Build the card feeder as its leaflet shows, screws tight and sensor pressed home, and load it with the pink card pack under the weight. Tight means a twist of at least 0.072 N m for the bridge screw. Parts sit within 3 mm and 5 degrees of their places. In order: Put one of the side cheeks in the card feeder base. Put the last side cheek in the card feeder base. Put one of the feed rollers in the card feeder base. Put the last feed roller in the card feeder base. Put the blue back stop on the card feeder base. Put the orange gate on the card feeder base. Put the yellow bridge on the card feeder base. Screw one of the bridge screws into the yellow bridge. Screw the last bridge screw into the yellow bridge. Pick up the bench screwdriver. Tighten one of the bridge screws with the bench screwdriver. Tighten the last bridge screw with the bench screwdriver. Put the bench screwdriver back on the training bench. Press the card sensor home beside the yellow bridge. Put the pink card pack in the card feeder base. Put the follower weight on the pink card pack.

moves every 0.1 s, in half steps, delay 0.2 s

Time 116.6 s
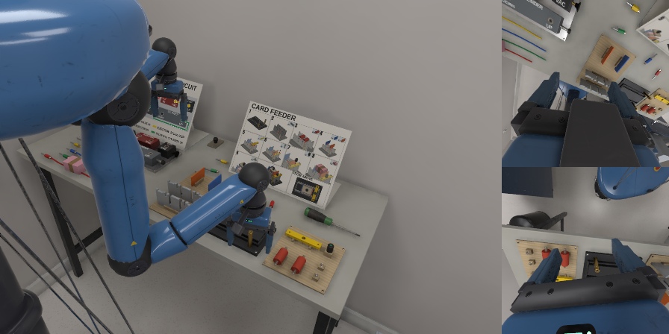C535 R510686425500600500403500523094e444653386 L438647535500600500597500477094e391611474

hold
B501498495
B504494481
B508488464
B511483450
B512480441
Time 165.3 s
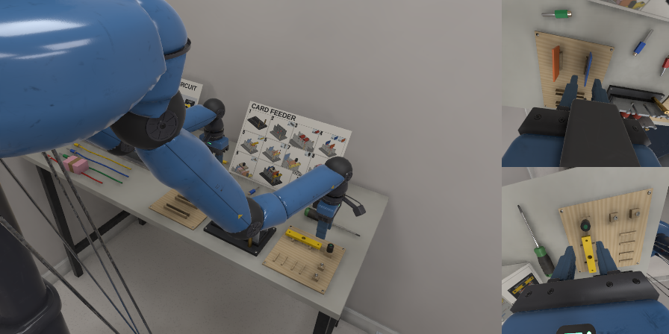C535 R567696451500600500449500414040e503640404 L477689522500600499586500449030e417631469

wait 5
L499504499
L500508497
L504516496
L505522494
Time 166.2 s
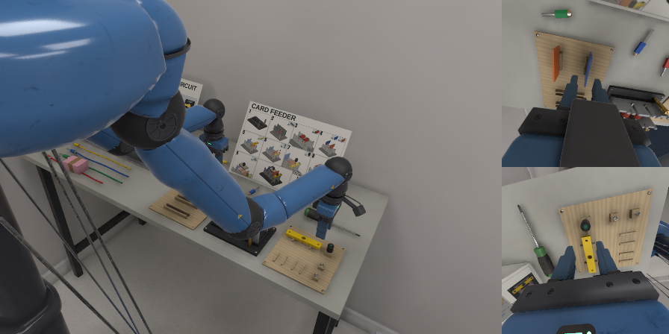C535 R567696451500600500449500414040e503640403 L477690522500600499586500449030e417631469

L504528496501500499500
L501532496
L503538497
L501540499
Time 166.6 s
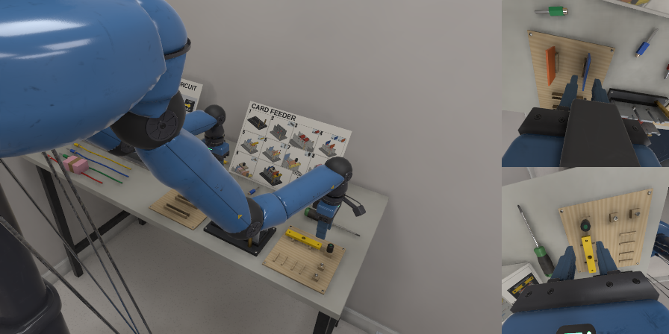C535 R567696451500600500449500414040e503640403 L478697521500600500586500449030e417631469

L501534499
L500528500
L500518500
L500510500
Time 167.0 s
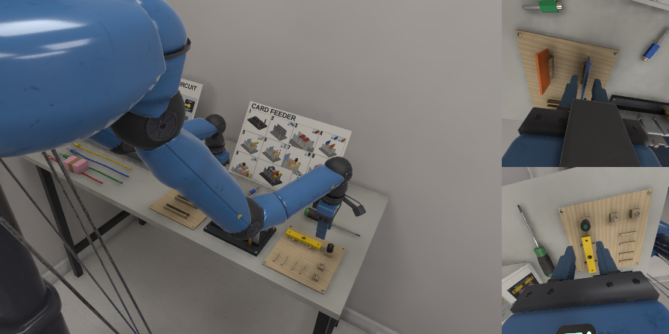C535 R567696451500600500449500414040e503640404 L479704521500600500586500449030e419629470

L500504500
hold
hold
L500500500500498500470
hold
